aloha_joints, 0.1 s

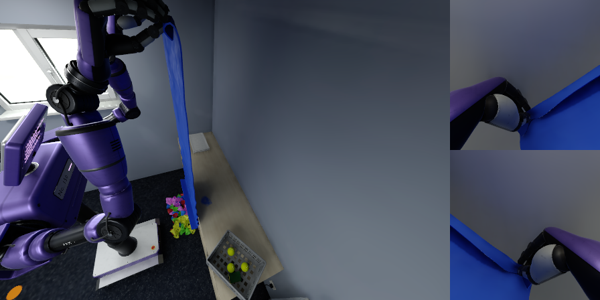R joints 107 13 -29 83 -4 -53 34, 805 -231 2399, 99 0 12, -12 0 99, 3, tips 27 73 217, 38 101 222, 7 103 220, -22 92 213, -48 95 191. L joints 106 13 -26 83 -3 -52 31, 806 251 2399, 99 0 13, 13 0 -99, 1, tips 27 -85 214, 37 -114 220, 7 -110 221, -22 -106 213, -48 -109 191. Torso joints 788. Camera 765 -797 2450, 31 64 -70, 93 -37 8
[1.851, 0.231, -0.462, 1.457, -0.055, -0.904, 0.547, 0.00, 0.027, -0.085, 0.214, 0.037, -0.114, 0.220, 0.007, -0.110, 0.221, -0.022, -0.106, 0.213, -0.048, -0.109, 0.191, 1.872, 0.227, -0.505, 1.450, -0.067, -0.925, 0.588, 0.02, 0.027, 0.073, 0.217, 0.038, 0.101, 0.222, 0.007, 0.103, 0.220, -0.022, 0.092, 0.213, -0.048, 0.095, 0.191, 0.788]

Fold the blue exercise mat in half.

[1.859, 0.240, -0.459, 1.501, -0.035, -0.952, 0.535, 0.00, 0.030, -0.102, 0.207, 0.036, -0.100, 0.216, 0.007, -0.100, 0.216, -0.022, -0.106, 0.213, -0.048, -0.109, 0.191, 1.881, 0.238, -0.505, 1.493, -0.048, -0.971, 0.577, 0.00, 0.029, 0.099, 0.207, 0.036, 0.077, 0.213, 0.007, 0.094, 0.216, -0.022, 0.092, 0.213, -0.048, 0.095, 0.191, 0.788]
